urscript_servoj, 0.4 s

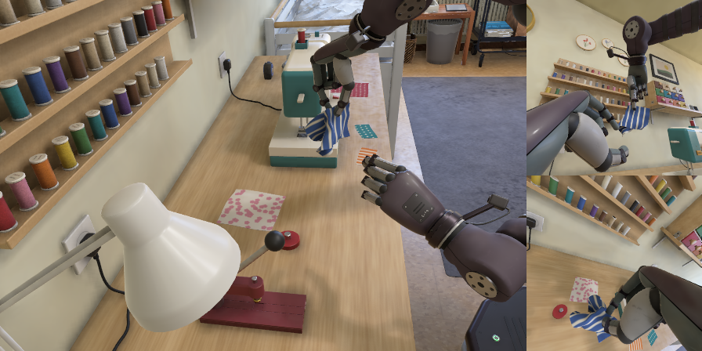R joints -34 59 -3 30 130 -83 -118, 716 83 330, 5 -3 -100, 84 -54 6, 0, tips 15 27 140, 17 41 141, 7 38 65, -9 37 57, -23 35 52. L joints 77 58 69 127 -76 -39 21, 630 180 245, 51 -83 -24, -58 -12 -81, 16, tips 15 -19 140, 15 -65 141, 6 -35 80, -9 -32 70, -22 -32 62. Torso joints 461. Camera 677 841 674, 20 -81 -55, -98 -19 -8
servoj([-0.5925, 1.0294, -0.0487, 0.5180, 2.2608, -1.4465, -2.0599]) # right
rq_move(255) # right
set_thumb([0.015, 0.027, 0.140]) # right
set_index([0.017, 0.041, 0.141]) # right
set_middle([0.007, 0.038, 0.065]) # right
set_ring([-0.009, 0.037, 0.057]) # right
set_little([-0.023, 0.035, 0.052]) # right
servoj([1.3373, 1.0104, 1.2072, 2.2188, -1.3224, -0.6730, 0.3658]) # left
rq_move(220) # left
set_thumb([0.015, -0.019, 0.140]) # left
set_index([0.015, -0.065, 0.141]) # left
set_middle([0.006, -0.035, 0.080]) # left
set_ring([-0.009, -0.032, 0.070]) # left
set_little([-0.022, -0.032, 0.062]) # left
set_torso([0.461])

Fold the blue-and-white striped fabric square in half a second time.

servoj([-0.5923, 1.0290, -0.0485, 0.5199, 2.2608, -1.4453, -2.0588]) # right
set_thumb([0.016, 0.037, 0.137]) # right
set_index([0.018, 0.032, 0.136]) # right
servoj([1.1912, 1.3017, 1.1578, 2.2946, -1.0841, -1.0869, -0.2309]) # left
set_index([0.015, -0.064, 0.141]) # left
